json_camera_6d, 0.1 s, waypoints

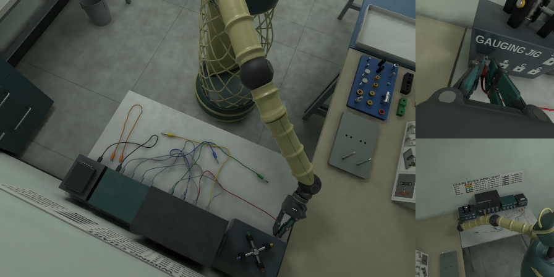R 292 376 1053, -47 86 21, -85 -50 15, 13. Base. Camera 1175, 2 -32 -95
{"arm": {"position": [0.292, 0.376, 1.053], "rotation": [-0.229, 0.106, -0.968, -0.851, -0.505, 0.146], "gripper": 0.013}, "base": [0.000, 0.000, 0.000]}

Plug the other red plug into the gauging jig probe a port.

{"arm": {"position": [0.286, 0.383, 1.050], "rotation": [-0.218, 0.081, -0.973, -0.857, -0.492, 0.152], "gripper": 0.007}, "base": [0.000, 0.000, 0.000]}
